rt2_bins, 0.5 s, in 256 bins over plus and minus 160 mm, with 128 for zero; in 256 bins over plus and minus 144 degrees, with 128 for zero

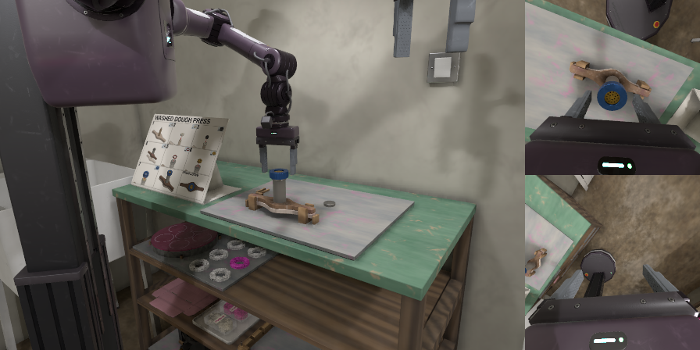R 475 -253 1276, 0 0 -100, 0 -100 0, 110. L 373 273 988, 0 0 -100, -84 54 0, 75. Camera 211 -698 1253, 11 95 -27, 99 -13 -4

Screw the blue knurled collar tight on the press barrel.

0 128 128 128 128 128 128 0 129 128 189 128 128 128 80
